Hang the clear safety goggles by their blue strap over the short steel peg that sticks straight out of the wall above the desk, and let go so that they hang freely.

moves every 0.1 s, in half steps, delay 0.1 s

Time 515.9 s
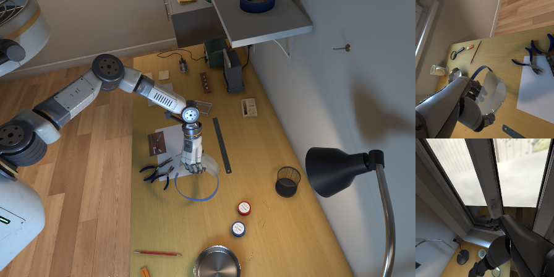C552 R418546243574562526526511404096t515488623i521606624m504606625r487607622l472604602e344556212 L474692379530593519542469586040t516481624i520422625m504432626r487431622l473432609e421599394

L577418503509448484500
L577420503511448481500
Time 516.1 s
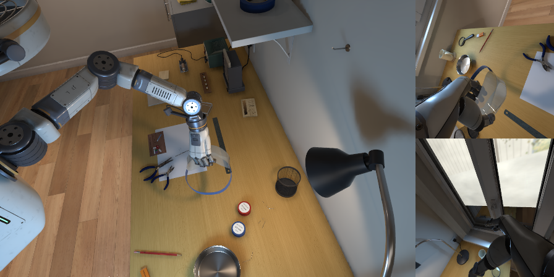C552 R418546243574562526526511404096t515488623i521606624m504606625r487607622l472604602e344556212 L482682380531591528523465591040t516481624i520422625m504432626r487431622l473432609e419598396

L575422502512448477500
L572424500512450472500
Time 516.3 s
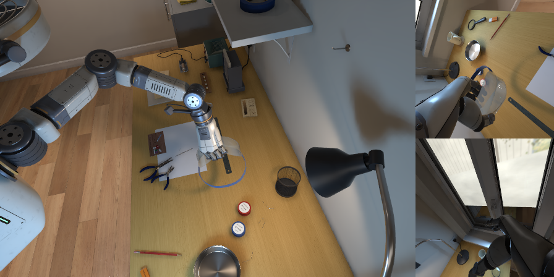C552 R418546243574562526525511404096t515488623i521606624m504606625r487607622l472604602e344556212 L491674381531587537502460592040t516481624i520422625m504432626r487431622l472432609e419597396

L572422499513450471500
L569424497512452466500
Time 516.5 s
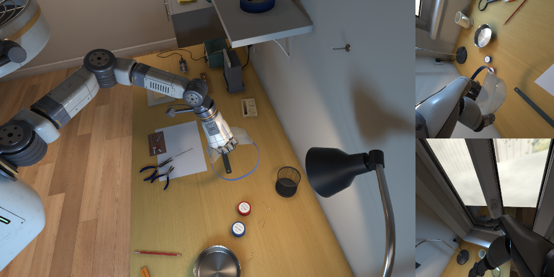C552 R418546243574562526525511404096t515488623i521606624m504606625r487607622l472604602e344556212 L499665381532582547480457588040t516481624i519422625m504432626r487431622l472432609e419596396

L563428495514458462500
L560426493514460458500t501457483i501525494l500501500
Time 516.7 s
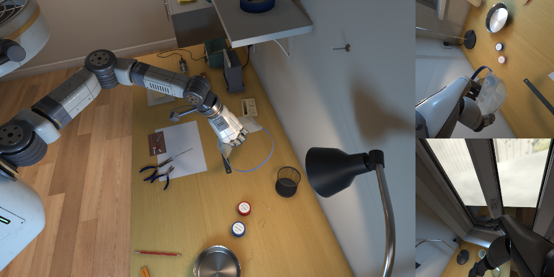C552 R418546243574562526525511404096t515488623i521606624m504606625r487607622l472604602e344556212 L506656381533576557460457581040t516481624i519422625m504432626r487431622l472432609e421596395

L553428492510464456500
L548430490508470451500
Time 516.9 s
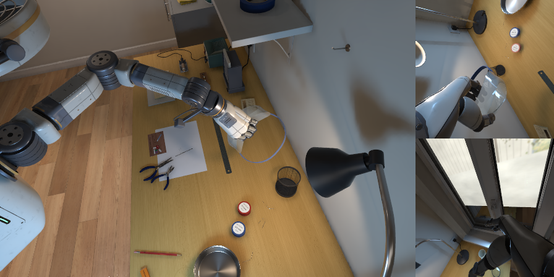C552 R418546243574562526525511404096t515488623i521606624m504606625r487607622l472604602e344556212 L512648381535567565442460572039t516481624i520422625m504432626r487431622l472432609e422597394

L543432492505476448500
L534436491500482445500
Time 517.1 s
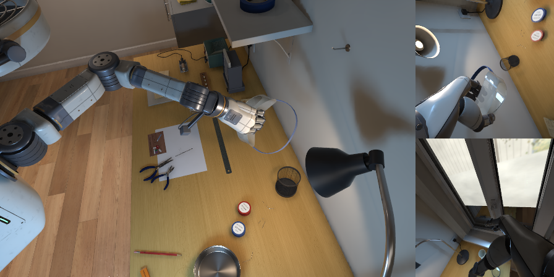C552 R418546243574562526525511404096t515488623i521606624m504606625r487607622l472604602e344556212 L518640380539558571429471564039t516481624i520422625m504432626r487431622l472432609e423597393

L531442489493488445500
L526448490487494444500
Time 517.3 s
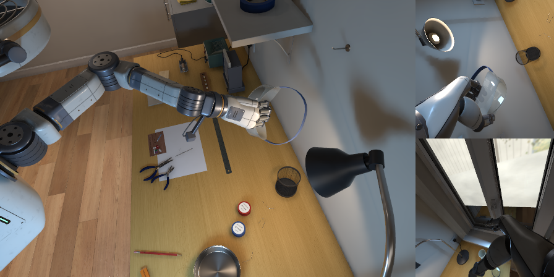C552 R418546243574562526525511404096t515488623i521606624m504606625r487607622l472604602e344556212 L522633379546550573420487559039t516481624i520422625m504432626r487431622l472432609e423597393

L521452492482498445500t500457483r501507498
L520456493475502446500
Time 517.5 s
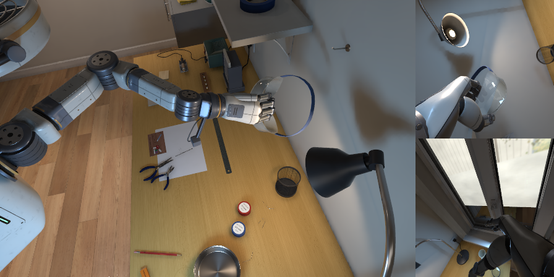C552 R418546243574562526526511404096t515488623i521606624m504606625r487607622l472604602e344556212 L525627378554544571419507558039t516481624i520422625m504432626r487431622l472432609e422597394

L522462494472506449500
L522468499469506452500
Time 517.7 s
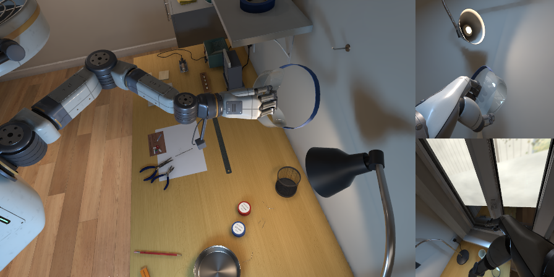C552 R418546243574562526526511404096t515488623i521606624m504606625r487607622l472604602e344556212 L527622377564539567423528557039t515482624i520422625m504432626r488431622l472432609e421596394

L524474500463506454500
L527478498460508457500
